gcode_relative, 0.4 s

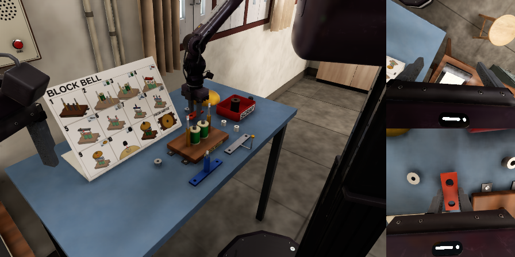R 441 -298 857, 0 0 -100, -92 40 0, 29. L 451 441 1158, 0 0 -100, 0 100 0, 110. Base. Camera 180 572 1382, 25 -79 -56, -96 -29 0

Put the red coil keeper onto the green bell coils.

T1 G91 G1 X-9.6 Y24.1 Z82.4 A0.0 B0.0 C0.0 S19.6
T2 G91 G1 X-0.5 Y-0.4 Z0.3
